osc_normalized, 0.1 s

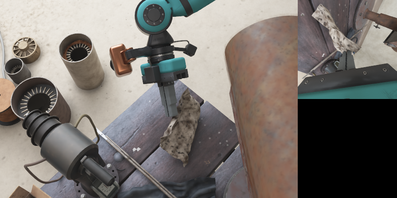R 748 -933 723, 83 15 -54, 30 69 65, 2. Camera 1113 -912 1555, -43 -8 -90, 0 100 -9

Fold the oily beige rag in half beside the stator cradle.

[0.004, -0.028, -0.068, -0.088, 0.034, 0.031, 0.95]
